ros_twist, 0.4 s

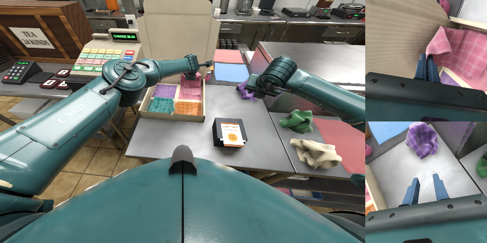R 535 -318 156, 58 -28 -77, -43 -90 0, 30. L 755 -48 136, 83 -8 -56, -55 6 -83, 3. Base. Head 0 52. Camera 104 0 497, 62 0 -79, 0 -100 0

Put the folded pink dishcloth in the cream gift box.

right_twist: {linear: {x: 0.000, y: 0.000, z: 0.000}, angular: {x: 0.00, y: 0.00, z: 0.00}}
right_gripper: {position: 0.030}
left_twist: {linear: {x: -0.020, y: 0.001, z: -0.018}, angular: {x: 0.00, y: 0.16, z: 0.00}}
left_gripper: {position: 0.000}
cmd_vel: {linear: {x: 0.000, y: 0.000}, angular: {z: 0.000}}
head: {pan: 0.00, tilt: 0.00}
